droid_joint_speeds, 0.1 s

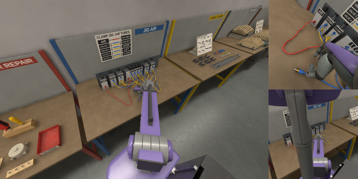R joints 48 79 40 36 -66 -70, 492 -332 56, -3 6 -100, 98 20 -2, 12, tips 17 26 104, 17 69 105, 6 36 87, -8 31 78, -18 32 70. Torso joints 708. Base. Camera 16 117 838, 51 -45 -73, -66 -75 0

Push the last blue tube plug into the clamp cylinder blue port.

[0.18, -0.03, 0.057, 0.09, -0.28, -0.45, 0.87, 0.000, 0.000, 0.000, 0.000, 0.000, 0.000, 0.000, 0.000, 0.000, 0.000, 0.000, 0.000, 0.000, 0.000, 0.000, 0.000, 0.000, 0.000, 0.00]
